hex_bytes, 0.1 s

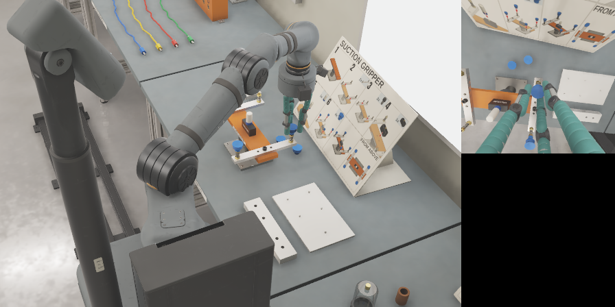R 181 1115 1335, 0 100 0, 96 0 -26, 29. Base. Camera 1273, 0 67 74, 100 0 0

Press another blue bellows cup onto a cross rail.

7FA80082C800800800D90800800800
